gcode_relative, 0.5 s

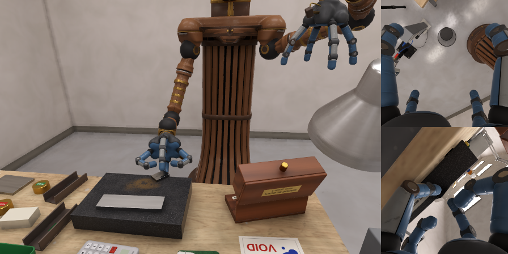R 925 -222 62, 97 16 -18, 17 3 98, 26, tips 0 -23 177, 34 0 132, 0 23 179, -34 0 132. L 702 290 396, 0 0 -100, 0 -100 0, 195, tips 0 110 179, 110 0 179, 0 -110 179, -110 0 179. Camera 1555 -28 484, -92 -14 -37, -14 99 -3

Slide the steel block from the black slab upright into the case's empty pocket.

T1 G91 G1 X1.3 Y0.8 Z-0.9 A0.0 B0.0 C0.0 S13.7
T1 M100 (thumb) 0.0 9.3 2.4
T1 M100 (middle) -0.1 -7.8 -0.9
